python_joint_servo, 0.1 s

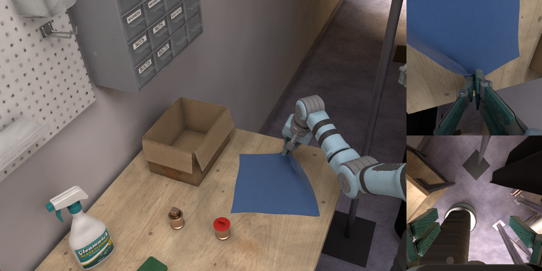R joints 70 0 45 0 -115 0, 553 -212 1126, 0 0 -100, 0 -100 0, 120. L joints 41 1 66 -2 -86 -49, 575 226 982, 36 4 -93, 69 66 30, 2. Torso joints 488. Camera -279 694 1855, 75 -17 -64, -30 -95 -10
right.servo_j([1.216, 0.000, 0.793, 0.001, -2.010, 0.001])
right.gripper.move(0.120)
left.servo_j([0.719, 0.009, 1.146, -0.034, -1.493, -0.847])
left.gripper.move(0.002)
torso.move(0.488)

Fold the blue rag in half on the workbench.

right.servo_j([1.217, 0.000, 0.791, 0.000, -2.009, 0.001])
left.servo_j([0.736, 0.046, 1.088, -0.008, -1.374, -1.015])
left.gripper.move(0.000)
